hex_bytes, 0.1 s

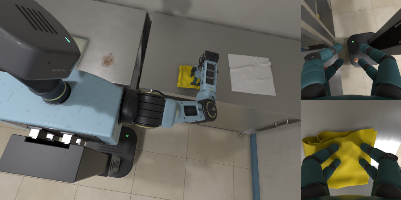R 356 904 477, 0 100 -2, -9 -2 -100, 41, tips 18 -31 131, 19 26 132, -19 25 132, -19 -31 132. L -248 937 322, 55 82 -18, -32 1 -95, 31, tips 19 24 131, 19 -24 131, -19 -24 131, -19 24 131. Camera 1822, 9 93 35, 100 -9 0

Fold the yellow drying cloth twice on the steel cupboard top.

800800800800800800AC4800800800800800800800800800800800800800800800800800800B6E800800800800800800800800800800800800
